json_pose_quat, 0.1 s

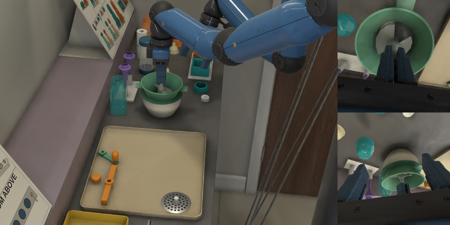R 344 -360 145, 32 30 -90, -69 73 1, 94. L 445 -256 126, 0 0 -100, 0 100 0, 9. Base. Camera 350 1219 1034, 4 -82 -58, -100 -6 3
{"right": {"position": [0.344, -0.360, 0.145], "rotation": [0.208, -0.358, 0.906, 0.086], "gripper": 0.094}, "left": {"position": [0.445, -0.256, 0.126], "rotation": [0.002, 0.000, -1.000, -0.001], "gripper": 0.009}, "base": [0.000, 0.000, 0.000]}

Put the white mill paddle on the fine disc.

{"left": {"position": [0.445, -0.256, 0.124], "rotation": [0.002, 0.000, -1.000, 0.000], "gripper": 0.000}}
